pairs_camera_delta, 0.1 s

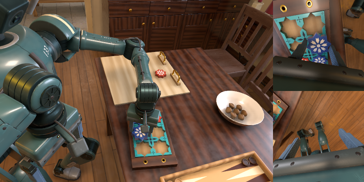R -168 147 427, -8 73 68, -42 60 -68, 110. L 16 156 749, -8 72 69, -96 -23 13, 62. Base. Camera 701, 8 -73 -68

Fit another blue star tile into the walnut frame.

R: position x=+0 y=+0 z=+0 rotation rx=+0.1 ry=+0.0 rz=+0.0 | L: position x=+10 y=+29 z=-18 rotation rx=-0.5 ry=+0.7 rz=+0.2 grip=-8 | base forward=+0 left=+0 turn_left=+0.0
